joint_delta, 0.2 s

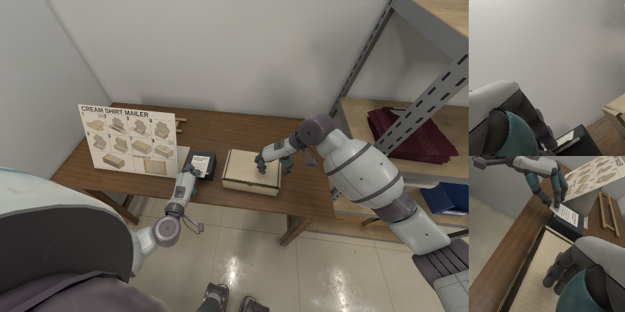R joints 47 30 -55 107 66 -81 -36, 526 3 126, 3 -15 -99, -8 98 -16, 66, tips 21 15 153, 30 101 154, 6 101 155. L joints -26 41 -19 125 103 50 -76, 421 308 88, 75 17 -64, -62 -14 -77, 1, tips 22 -46 153, 30 -67 155, 6 -68 154. Torso joints 564. Base. Camera 103 24 755, 56 20 -80, 33 -94 0

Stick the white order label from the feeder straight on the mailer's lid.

R500500500500500500500499t500500500i500500500m500500500 L500500500500501500500499t503470486i499524489m500509495
